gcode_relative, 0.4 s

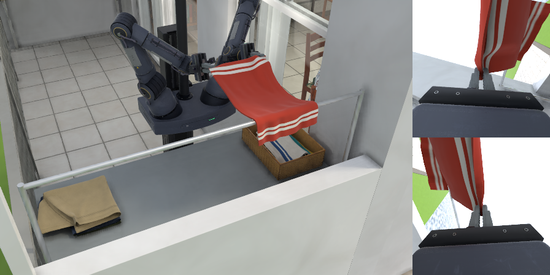R 424 -65 1346, 94 8 35, -35 0 94, 6. L 425 164 1344, 94 8 34, 34 -1 -94, 8. Base. Camera 1767 -739 2143, -72 35 -60, 44 90 0

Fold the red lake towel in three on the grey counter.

T1 G91 G1 X-25.7 Y-24.8 Z19.9 A0.5 B-0.1 C-1.3 S7.0
T2 G91 G1 X-26.3 Y-23.3 Z20.6 A1.0 B0.1 C-1.7 S4.0
